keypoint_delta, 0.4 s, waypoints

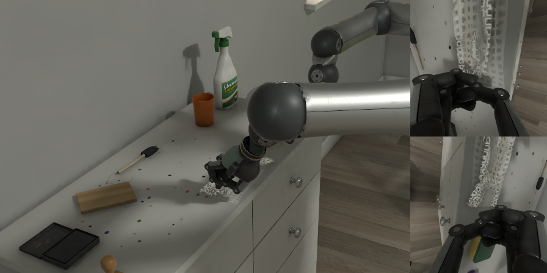R 149 729 1375, -52 85 8, -82 -53 21, 0, tips 0 22 106, 23 11 108, 0 17 147, -23 11 108. L 8 753 1195, -41 85 34, 66 53 -53, 0, tips 0 -22 106, 23 -11 108, 0 -17 147, -23 -11 108. Camera 776, -2 45 89, 100 5 0

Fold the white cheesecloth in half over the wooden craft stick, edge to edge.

R500500500500500500500500500t500500501i500500500m500497499r500499501 L501475499501499500501499500t500499500i500500500m500502500r500500500
